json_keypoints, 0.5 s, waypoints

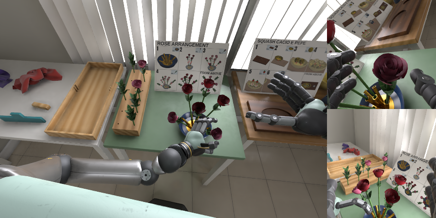R 461 -218 407, 54 84 -7, 84 -52 14, 126, tips 0 -75 145, 23 74 147, 0 74 147, -23 74 147. L 457 -126 182, 71 -65 -27, -63 -42 -66, 84, tips 0 51 145, 23 -45 147, 0 -50 147, -23 -45 146. Base. Camera 126 12 739, 59 11 -80, 18 -98 0
{"right": {"points": [396.7, -318.9, 415.9, 399.6, -179.7, 397.2, 522.4, -256.2, 417.6], "thumb": [0.0, -75.3, 145.1], "index": [23.0, 73.6, 146.7], "middle": [0.0, 73.6, 146.7], "ring": [-23.0, 73.6, 146.7]}, "left": {"points": [371.5, -48.5, 214.1, 424.5, -148.0, 148.0, 489.4, -104.7, 216.1], "thumb": [0.0, 51.4, 145.0], "index": [23.0, -44.6, 146.5], "middle": [0.0, -49.8, 146.8], "ring": [-23.0, -44.6, 146.5]}, "base": [0.0, 0.0, 0.000]}

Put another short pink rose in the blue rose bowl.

{"right": {"points": [396.6, -318.8, 416.0, 399.5, -179.6, 397.2, 522.3, -256.1, 417.7]}, "left": {"points": [338.9, -12.1, 221.6, 395.7, -111.7, 162.4, 454.1, -70.2, 225.0], "thumb": [0.0, 47.1, 144.9], "index": [23.0, -45.2, 146.5], "middle": [0.0, -45.5, 146.8], "ring": [-23.0, -45.2, 146.4]}}
